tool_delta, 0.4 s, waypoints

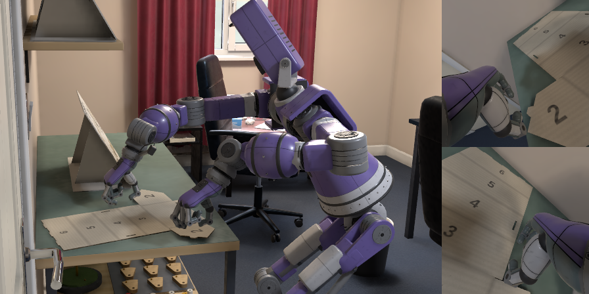R -276 627 1727, 19 98 9, -89 21 -40, 21, tips 17 22 107, 17 72 108, 6 43 74, -10 41 66. L -57 601 1471, 0 100 0, 91 0 41, 18, tips 17 -24 107, 17 -70 107, 7 -43 74, -10 -40 66. Base. Camera 1460, 1 25 97, 100 -3 0

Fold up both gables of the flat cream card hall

R453435493481500500501t500500500i500500500m500500500r500499499 L490502506500500500501t499500500i500500500m500500500r500500500 B500500500
